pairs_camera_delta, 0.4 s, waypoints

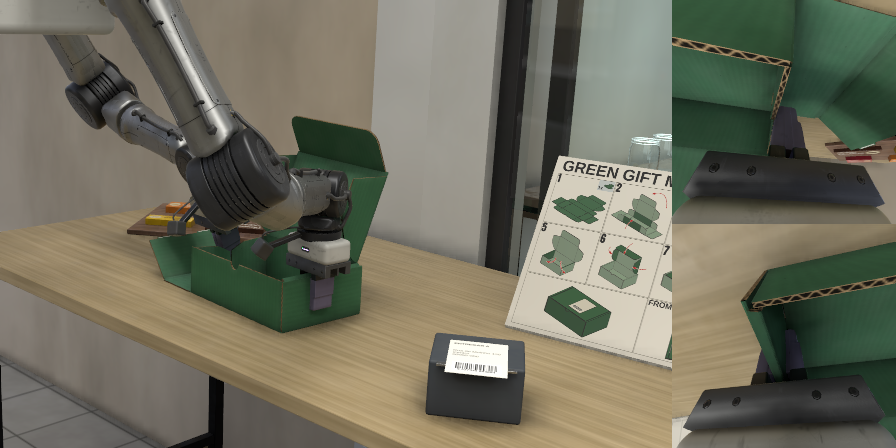R -31 119 1581, -4 97 24, -67 -20 72, 8. L -188 42 1771, 21 87 44, -67 -20 72, 0. Base. Camera 532, 4 -97 -24

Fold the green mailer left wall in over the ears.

R: position x=+0 y=+0 z=+0 rotation rx=+0.0 ry=+0.0 rz=+0.1 grip=-8 | L: position x=-89 y=-54 z=+65 rotation rx=-12.0 ry=-3.7 rz=+13.1 grip=+1
